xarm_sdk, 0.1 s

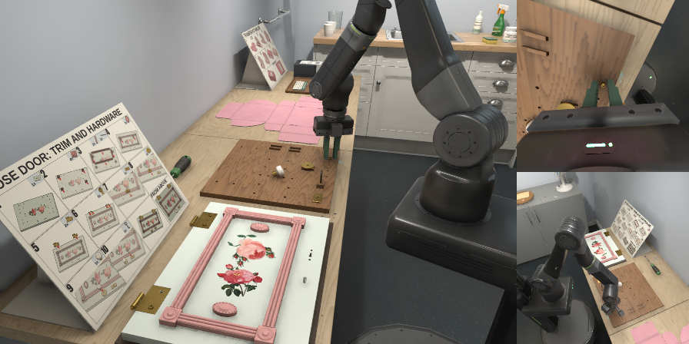R 439 -138 17, 0 0 -100, -76 -65 0, 18. Base. Camera -24 922 545, 51 -73 -46, -82 -57 0
arm.set_servo_cartesian([438.9, -138.4, 16.9, 179.9, 0.0, -49.3])
arm.set_gripper_position(136)
base.move(0.0, 0.0, 0.0)

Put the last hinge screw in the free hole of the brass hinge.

arm.set_gripper_position(0)
base.move(0.2, -0.1, 0.0)
